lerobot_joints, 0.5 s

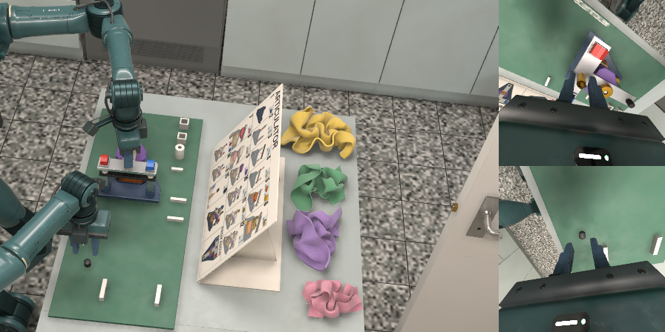R joints 82 56 -84 120 -94 92 -28, 391 -219 73, 0 0 -100, 100 1 0, 32. L joints 95 14 -86 89 -85 95 -87, 450 -1 144, 0 0 -100, -30 95 0, 25. Torso joints 380. Base. Camera 672 -1226 1543, 4 66 -75, 99 6 10
{"right_j1.pos": 82.0, "right_j2.pos": 56.5, "right_j3.pos": -83.5, "right_j4.pos": 119.7, "right_j5.pos": -94.1, "right_j6.pos": 92.1, "right_j7.pos": -27.7, "right_grip.pos": 29, "left_j1.pos": 95.0, "left_j2.pos": 13.7, "left_j3.pos": -86.1, "left_j4.pos": 88.5, "left_j5.pos": -85.2, "left_j6.pos": 95.3, "left_j7.pos": -87.3, "left_grip.pos": 23, "t1.pos": 380.3, "forward.pos": 0.0, "left.pos": 0.0, "turn_left.pos": 0.0}

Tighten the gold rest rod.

{"right_j1.pos": 82.0, "right_j2.pos": 56.5, "right_j3.pos": -83.5, "right_j4.pos": 119.7, "right_j5.pos": -94.1, "right_j6.pos": 92.1, "right_j7.pos": -27.7, "right_grip.pos": 29, "left_j1.pos": 95.5, "left_j2.pos": 13.7, "left_j3.pos": -86.7, "left_j4.pos": 88.4, "left_j5.pos": -84.7, "left_j6.pos": 94.8, "left_j7.pos": -51.9, "left_grip.pos": 23, "t1.pos": 380.3, "forward.pos": -0.1, "left.pos": -0.2, "turn_left.pos": 0.0}
